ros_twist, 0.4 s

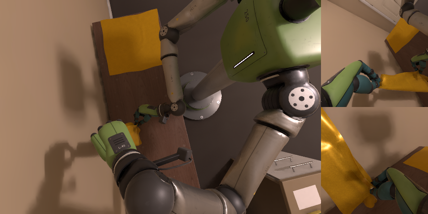R 546 210 143, 60 54 -59, 68 -73 3, 0, tips 14 42 125, 26 49 125, 5 49 126, -10 43 56, -22 42 51. L 564 247 467, 45 11 -88, -24 97 0, 0, tips 16 -41 125, 25 -49 125, 8 -50 126, -10 -43 56, -22 -42 51. Camera 427 224 885, -1 -10 -100, -99 17 -1

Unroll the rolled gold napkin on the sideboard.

right_twist: {linear: {x: 0.014, y: -0.164, z: 0.051}, angular: {x: -0.42, y: 0.01, z: 0.32}}
right_gripper: {position: 0.000}
right_thumb: {thumb_x: 0.000, thumb_y: 0.000, thumb_z: 0.000}
right_index: {index_x: 0.000, index_y: 0.000, index_z: 0.000}
right_middle: {middle_x: 0.000, middle_y: 0.000, middle_z: 0.000}
right_ring: {ring_x: 0.000, ring_y: 0.000, ring_z: 0.000}
right_little: {little_x: 0.000, little_y: 0.000, little_z: 0.000}
left_twist: {linear: {x: 0.012, y: 0.037, z: -0.024}, angular: {x: 0.00, y: 0.00, z: -0.05}}
left_gripper: {position: 0.000}
left_thumb: {thumb_x: 0.000, thumb_y: 0.000, thumb_z: 0.000}
left_index: {index_x: 0.000, index_y: 0.000, index_z: 0.000}
left_middle: {middle_x: 0.000, middle_y: 0.000, middle_z: 0.000}
left_ring: {ring_x: 0.000, ring_y: 0.000, ring_z: 0.000}
left_little: {little_x: 0.000, little_y: 0.000, little_z: 0.000}
